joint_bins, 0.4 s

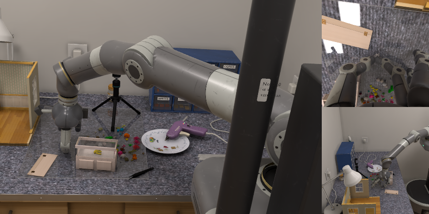R joints -45 80 -15 39 -2 65 17, 661 502 29, 10 6 -99, 99 1 10, 0, tips 0 -12 175, 30 107 170, 0 7 178, -30 107 169. Torso joints 781. Camera -558 349 767, 90 -12 -43, -9 -99 8

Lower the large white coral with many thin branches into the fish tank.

121 124 130 137 118 137 106 0 128 128 128 128 128 128 128 128 128 128 128 128 128
